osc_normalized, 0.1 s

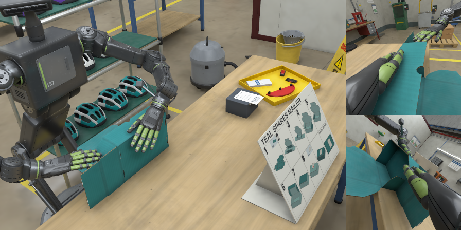R 419 -233 931, 26 43 -87, 45 74 50, 30, tips 56 104 74, 27 145 95, 4 153 102, -18 147 95, -40 123 85. L 488 5 960, -35 -39 -85, -52 84 -17, 30, tips 56 -104 74, 27 -144 97, 4 -153 102, -17 -145 97, -40 -123 85. Base. Camera 1268 -747 1768, -52 65 -55, 81 59 -7

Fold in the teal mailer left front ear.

[0.016, 0.082, -0.078, 0.061, -0.038, 0.007, 0.39, 0.000, 0.000, 0.000, 0.000, 0.000, 0.006, 0.000, 0.000, 0.000, 0.000, 0.000, 0.000, 0.000, 0.000, 0.000, 0.000, 0.000, 0.000, 0.000, 0.000, 0.000, 0.39, 0.000, 0.000, 0.000, 0.000, 0.000, 0.000, 0.000, 0.000, 0.000, 0.000, 0.000, 0.000, 0.000, 0.000, 0.000, 0.000, 0.000, 0.000]
